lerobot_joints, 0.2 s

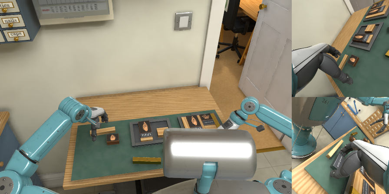R joints 90 65 -66 112 118 -80 -53, 438 -229 915, 0 -1 -100, -16 99 -1, 67, tips 15 6 124, 21 87 125, 4 88 125. L joints 128 69 -89 113 95 -73 21, 520 281 1032, 0 0 -100, -90 43 0, 89, tips 15 5 125, 21 -99 126, 4 -99 125. Torso joints 181. Camera -155 171 1729, 77 -10 -63, -15 -99 -3
{"right_j1.pos": 90.0, "right_j2.pos": 64.8, "right_j3.pos": -65.8, "right_j4.pos": 111.9, "right_j5.pos": 117.6, "right_j6.pos": -80.2, "right_j7.pos": -52.8, "right_grip.pos": 70, "right_thumb_x.pos": 14.9, "right_thumb_y.pos": 5.6, "right_thumb_z.pos": 124.4, "right_index_x.pos": 21.2, "right_index_y.pos": 87.5, "right_index_z.pos": 125.3, "right_middle_x.pos": 3.8, "right_middle_y.pos": 88.1, "right_middle_z.pos": 125.4, "left_j1.pos": 128.4, "left_j2.pos": 68.7, "left_j3.pos": -89.1, "left_j4.pos": 112.5, "left_j5.pos": 94.5, "left_j6.pos": -73.3, "left_j7.pos": 21.3, "left_grip.pos": 93, "left_thumb_x.pos": 14.7, "left_thumb_y.pos": 5.3, "left_thumb_z.pos": 124.8, "left_index_x.pos": 20.9, "left_index_y.pos": -98.9, "left_index_z.pos": 125.7, "left_middle_x.pos": 3.8, "left_middle_y.pos": -99.3, "left_middle_z.pos": 125.2, "t1.pos": 180.8}

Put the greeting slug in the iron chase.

{"right_j1.pos": 90.0, "right_j2.pos": 64.8, "right_j3.pos": -65.8, "right_j4.pos": 111.9, "right_j5.pos": 117.6, "right_j6.pos": -80.2, "right_j7.pos": -52.8, "right_grip.pos": 61, "right_thumb_x.pos": 14.9, "right_thumb_y.pos": 10.0, "right_thumb_z.pos": 124.4, "right_index_x.pos": 21.2, "right_index_y.pos": 82.4, "right_index_z.pos": 125.3, "right_middle_x.pos": 3.8, "right_middle_y.pos": 83.2, "right_middle_z.pos": 125.3, "left_j1.pos": 128.4, "left_j2.pos": 68.7, "left_j3.pos": -89.1, "left_j4.pos": 112.5, "left_j5.pos": 94.5, "left_j6.pos": -73.3, "left_j7.pos": 21.3, "left_grip.pos": 94, "left_thumb_x.pos": 14.6, "left_thumb_y.pos": 5.3, "left_thumb_z.pos": 124.8, "left_index_x.pos": 20.8, "left_index_y.pos": -98.9, "left_index_z.pos": 125.7, "left_middle_x.pos": 3.8, "left_middle_y.pos": -99.1, "left_middle_z.pos": 125.2, "t1.pos": 180.8}
